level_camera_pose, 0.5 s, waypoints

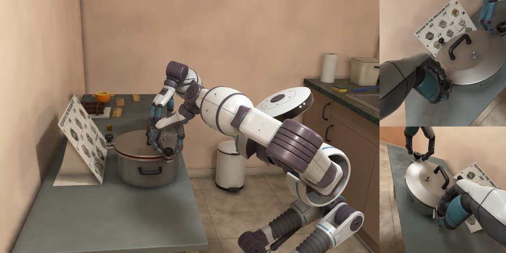R -103 585 1629, -1 100 0, -63 0 -78, 39, tips 21 28 154, 34 88 154, 9 88 155. L -62 584 1335, 1 100 1, 99 -1 -16, 40, tips 22 -28 153, 34 -88 154, 9 -88 154. Base. Camera 762, 1 34 94, 100 -4 0
R474646657499600500437500422039t500500500i500500500m500500500 L485646584501600501599499484040t500500500i500500500m500500500 B500500500

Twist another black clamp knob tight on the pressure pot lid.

R474646658500600500520500402030t500507500i500496501m500494500 L484646584500600501574500567032t500493500i500505500m500505500
